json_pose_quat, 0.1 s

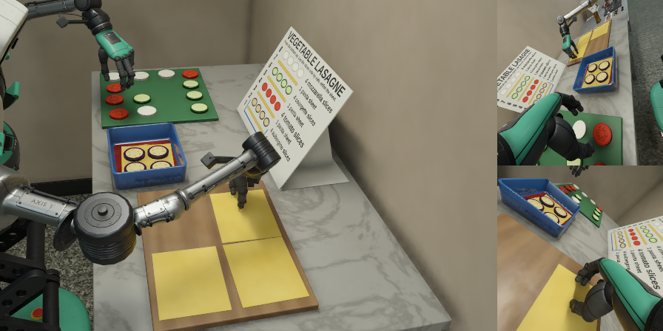R 623 -170 31, 0 0 -100, 11 99 0, 34, tips 15 24 124, 24 72 125, 6 72 125, -10 40 64, -21 39 59. L 399 301 123, 1 -1 -100, -57 82 -1, 61, tips 15 -8 124, 24 -85 125, 6 -85 125, -10 -40 66, -21 -40 59. Base. Camera 318 -1045 771, 28 77 -57, 95 -30 6
{"right": {"position": [0.623, -0.170, 0.031], "rotation": [0.000, 0.054, 0.999, 0.001], "gripper": 0.034, "thumb": [0.015, 0.024, 0.124], "index": [0.024, 0.072, 0.125], "middle": [0.006, 0.072, 0.125], "ring": [-0.010, 0.040, 0.064], "little": [-0.021, 0.039, 0.059]}, "left": {"position": [0.399, 0.301, 0.123], "rotation": [0.001, -0.299, 0.954, -0.006], "gripper": 0.061, "thumb": [0.015, -0.008, 0.124], "index": [0.024, -0.085, 0.125], "middle": [0.006, -0.085, 0.125], "ring": [-0.010, -0.040, 0.066], "little": [-0.021, -0.040, 0.059]}, "base": [0.000, 0.000, 0.000]}

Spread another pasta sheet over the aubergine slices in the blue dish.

{"right": {"position": [0.624, -0.169, 0.029], "rotation": [0.000, 0.053, 0.999, -0.001], "gripper": 0.043, "thumb": [0.015, 0.019, 0.125], "index": [0.024, 0.079, 0.125], "middle": [0.006, 0.075, 0.125], "ring": [-0.010, 0.040, 0.066]}, "left": {"position": [0.399, 0.302, 0.123], "gripper": 0.062, "little": [-0.022, -0.040, 0.058]}}
